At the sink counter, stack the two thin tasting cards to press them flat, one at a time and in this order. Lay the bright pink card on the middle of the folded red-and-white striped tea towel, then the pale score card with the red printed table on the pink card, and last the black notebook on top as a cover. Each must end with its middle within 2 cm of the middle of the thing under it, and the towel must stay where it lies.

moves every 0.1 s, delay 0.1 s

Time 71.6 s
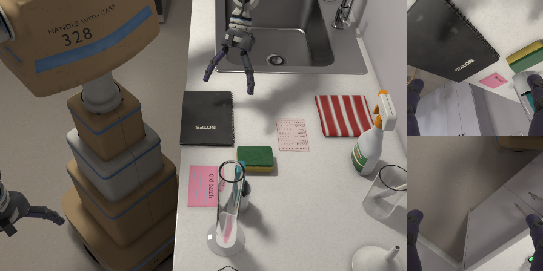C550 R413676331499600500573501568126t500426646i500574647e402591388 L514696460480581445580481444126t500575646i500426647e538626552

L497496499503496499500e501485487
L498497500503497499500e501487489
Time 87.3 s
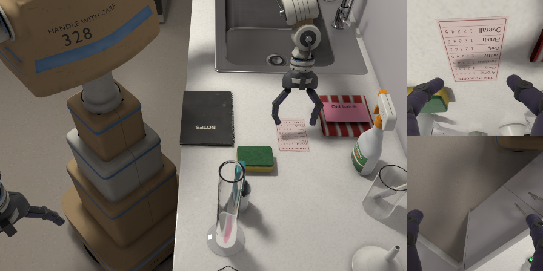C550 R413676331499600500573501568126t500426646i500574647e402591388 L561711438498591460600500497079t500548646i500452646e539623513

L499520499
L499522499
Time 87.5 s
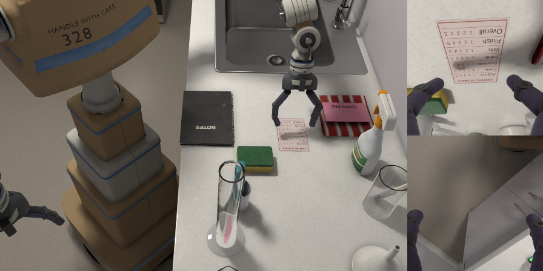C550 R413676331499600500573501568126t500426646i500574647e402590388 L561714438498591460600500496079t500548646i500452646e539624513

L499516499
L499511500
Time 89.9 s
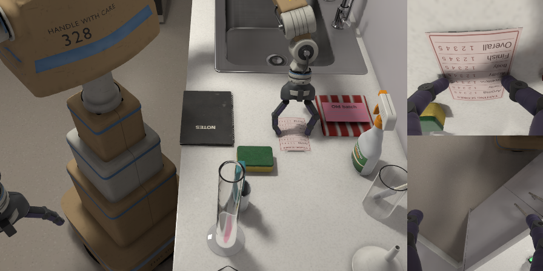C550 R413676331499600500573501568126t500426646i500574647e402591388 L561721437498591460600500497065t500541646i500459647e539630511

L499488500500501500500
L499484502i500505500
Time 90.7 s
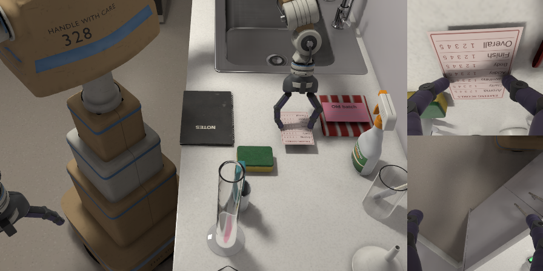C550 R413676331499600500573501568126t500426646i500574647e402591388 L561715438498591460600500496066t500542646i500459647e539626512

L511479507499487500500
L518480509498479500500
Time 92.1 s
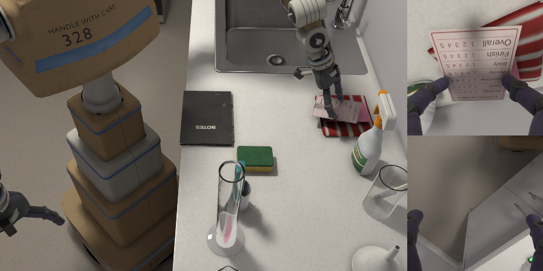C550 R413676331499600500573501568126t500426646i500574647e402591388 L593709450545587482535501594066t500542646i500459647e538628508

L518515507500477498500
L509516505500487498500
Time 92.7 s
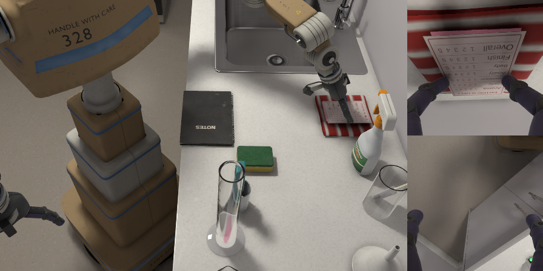C550 R413676331499600500573501568126t500426646i500574647e402590388 L602717453551586498503500600066t500542646i500459647e530639492

hold
hold
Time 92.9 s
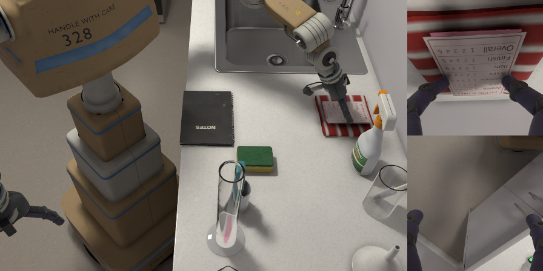C550 R413676331499600500573501568126t500426646i500574647e402591388 L602717453551586498503500600066t500542646i500459647e530639492

hold
Lt500501500i500501500
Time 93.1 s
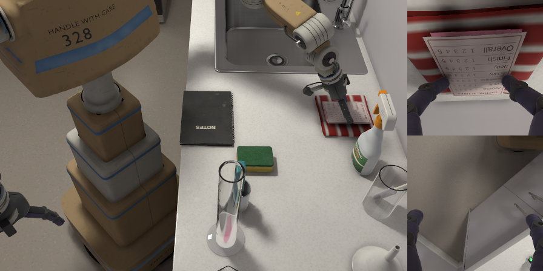C550 R413676331499600500573501568126t500426646i500574647e402591388 L602717453551586498503500600066t500542646i500459647e530639492

L497498502t500506500i500495500
Lt500509500i500490500
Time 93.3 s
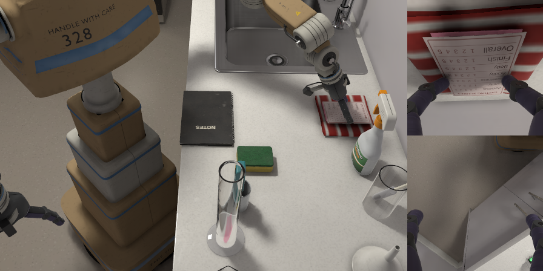C550 R413676331499600500573501568126t500426646i500574647e402591388 L602717453551586498503500600066t500542646i500459647e530639492

Lt500508500
hold
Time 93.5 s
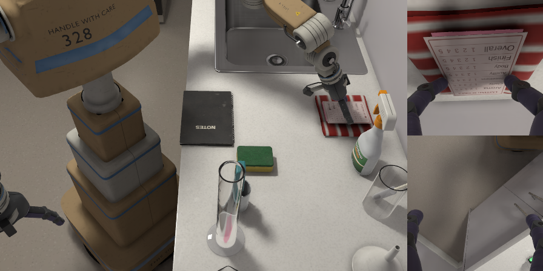C550 R413676331499600500573501568126t500426646i500574647e402591388 L602717453551586498503500600075t500547646i500455647e530639491

hold
hold
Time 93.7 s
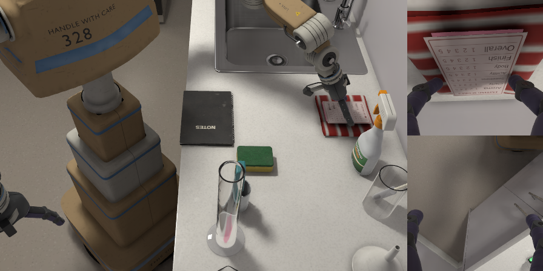C550 R413676331499600500573501568126t500426646i500574647e402591388 L602717453551586498503500600084t500551646i500450647e530639491

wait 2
L498497503
L498496503
L497494502t500503500i500497500
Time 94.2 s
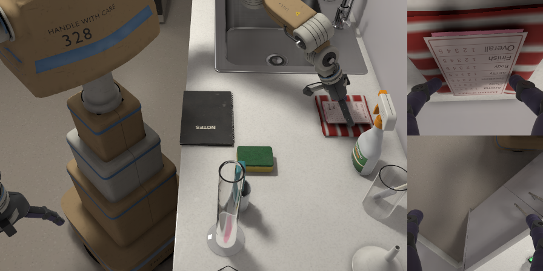C550 R413676331499600500573501568126t500426646i500574647e402591388 L602717453551586498503500600085t500551646i500450647e530639491

L496487502
L493481503500501500500t500505500i500495500
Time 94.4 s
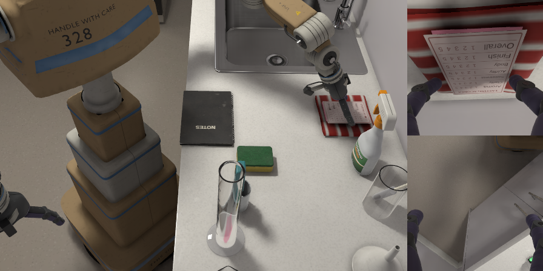C550 R413676331499600500573501568126t500426646i500574647e402591388 L602716453551586498503500600086t500552646i500449647e530639491

L483478505500506501500
L473477504500511501500
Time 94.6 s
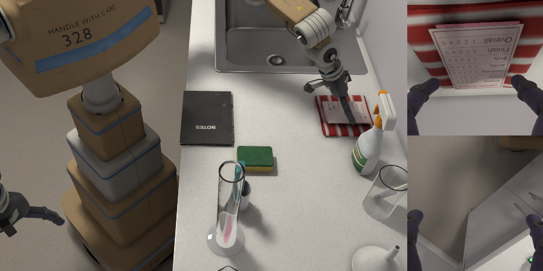C550 R413676331499600500573501568126t500426646i500574647e402591388 L602713453551586498504500600091t500554646i500447647e531636494

L462481504500517502500t500503500i500496500
L449489504501522503500
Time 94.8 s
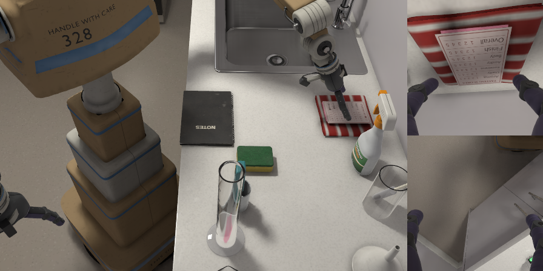C550 R413676331499600500573501568126t500426646i500574647e402591388 L597708453551586494511500599095t500556646i500445647e536630502

L439495504501526503500t500505500i500495500
L435498504501528503500
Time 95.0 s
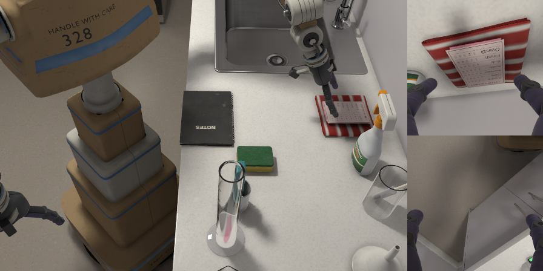C550 R413676331499600500573501568126t500426646i500574647e402591388 L587706454548587487525500597099t500558646i500442647e539627511

L434498504502529504500t500505500i500495500
L436499503502529504500
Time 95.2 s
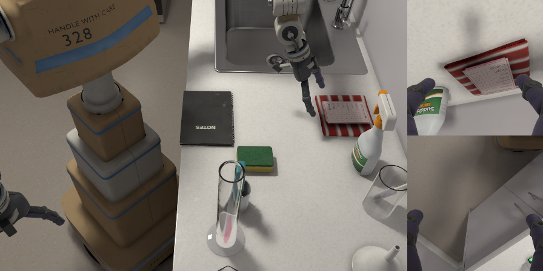C550 R413676331499600500573501568126t500426646i500574647e402591388 L574705454544587479544500590104t500561646i500440647e540626520

L437498502502529503500t500505500i500495500
L437499502503529503500
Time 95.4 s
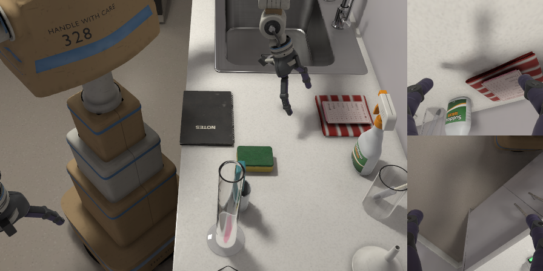C550 R413676331499600500573501568126t500426646i500574647e402591388 L561705454537588472560500580109t500564646i500437647e541625525

L437500501503529503500t500505500i500495500
L437500501503529503500
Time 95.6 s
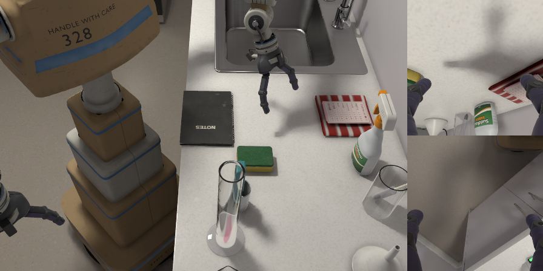C550 R413676331499600500573501568126t500426646i500574647e402591388 L549705455530589466575499566115t500566646i500435647e541625527

L435499501503529503500t500504500i500495500e499496492
L435499501503529502500
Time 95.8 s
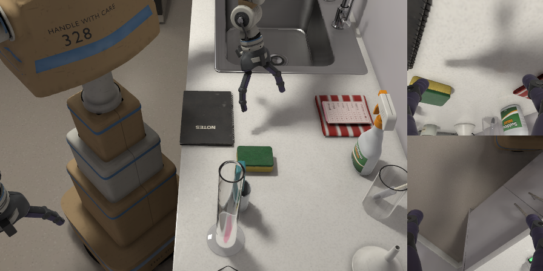C550 R413676331499600500573501568126t500426646i500574647e402591388 L536705455522590463587500550121t500569646i500432647e541625527

L436500501503528502500t500504500i500495500
L442500500503526502500i500497500
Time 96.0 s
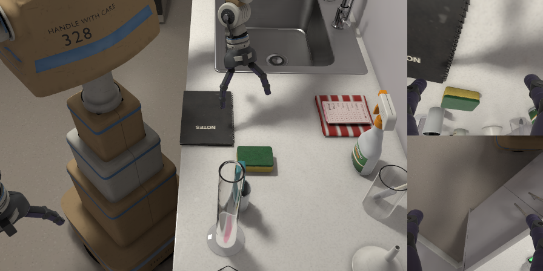C550 R413676331499600500573501568126t500426646i500574647e402591388 L523705455514591461595499532126t500571646i500429647e541624525

L452500500503522501500
L462502501502517501500
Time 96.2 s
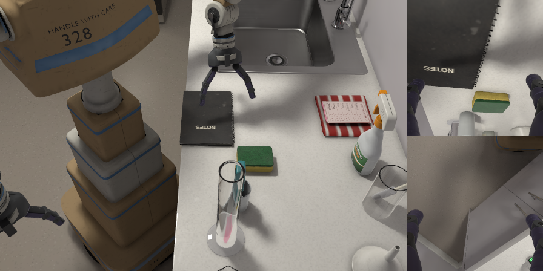C550 R413676331499600500573501568126t500426646i500574647e402591388 L511705455506592461599500514126t500574646i500426647e540624520

L475503501501511501500
L487501501501506501500
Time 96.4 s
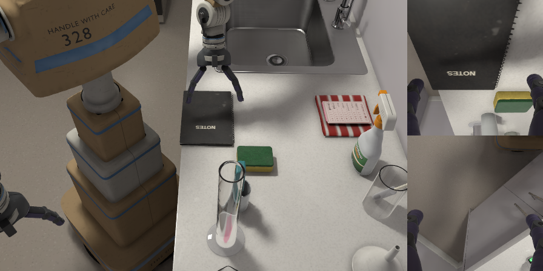C550 R413676331499600500573501568126t500426646i500574647e402591388 L503705455501593462600500501126t500574646i500426647e539623516

hold
hold
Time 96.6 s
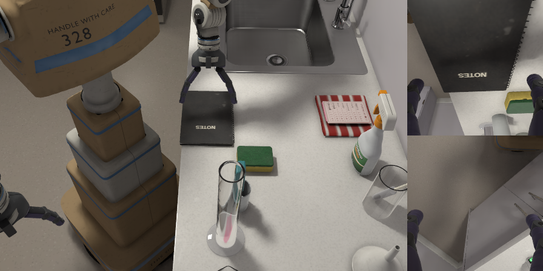C550 R413676331499600500573501568126t500426646i500574647e402591388 L500706455498593463600500496126t500574646i500426647e539624514

hold
Lt500502499i500499499
